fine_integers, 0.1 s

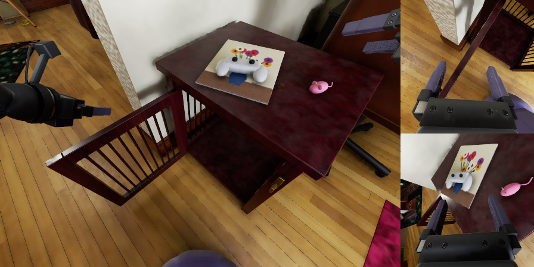R 510 -276 774, 78 37 -50, 14 -88 -45, 68. L 495 261 623, 64 -23 -73, -34 -94 0, 68. Camera 217 0 907, 58 0 -82, 0 -100 0
51004,-27596,77358,-23666,1127,-12113,6800,49489,26068,62309,27749,-4854,10905,6755

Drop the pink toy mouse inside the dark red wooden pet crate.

52935,-28063,76209,-25017,4068,-11228,6800,49494,26083,62248,27734,-4852,10904,6800
